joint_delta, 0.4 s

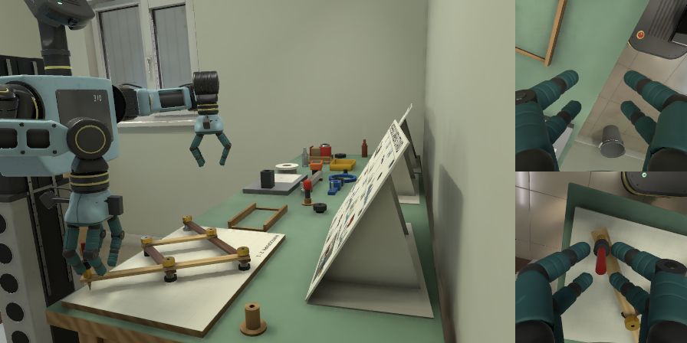R joints 68 87 -78 134 -97 86 133, 325 -310 54, -5 -2 -100, -8 100 -2, 19, tips 19 -18 130, 19 18 130, -19 17 130, -19 -17 130. L joints 91 57 -83 126 -84 96 -96, 376 177 149, 0 -1 -100, -97 -25 0, 44, tips 18 30 131, 19 -30 131, -19 -30 131, -19 30 131. Torso joints 629. Base. Camera 743 -838 326, -22 96 -20, 98 21 -5

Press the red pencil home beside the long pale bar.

R500500500502499500503489t500506500i500495501m500495501r500505501 L500500500500500500500501t500499500i500500500m500500500r500500500 B500500500
